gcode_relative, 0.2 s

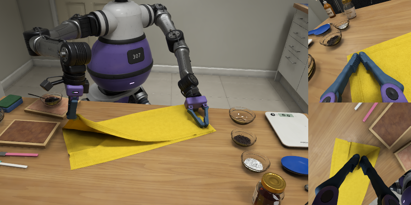R 549 -560 886, -7 -19 -98, -95 32 0, 2. L 770 -126 768, 82 -39 -42, -44 -90 -1, 0. Camera 1231 -802 1356, -64 56 -53, 65 76 2

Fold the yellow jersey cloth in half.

T1 G91 G1 X0.2 Y8.7 Z21.1 A0.0 B0.0 C0.0 S5.6
